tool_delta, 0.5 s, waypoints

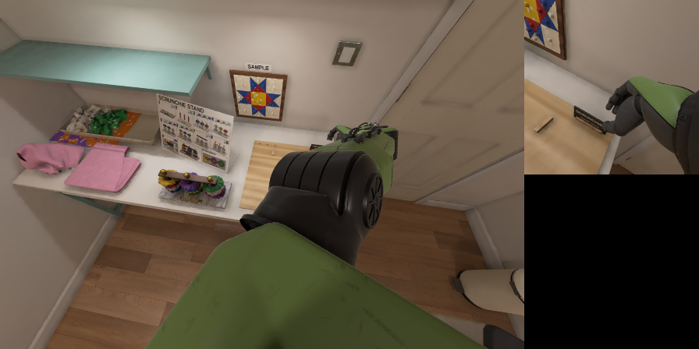R 357 698 600, -29 95 7, 2 -7 100, 23, tips 15 28 124, 23 66 126, 6 66 125, -10 40 66. Base. Head -58 60. Camera 1559, 0 87 50, 100 0 0

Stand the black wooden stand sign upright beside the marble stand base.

R498501506496510516501t500500500i500500500m500500500r500500500
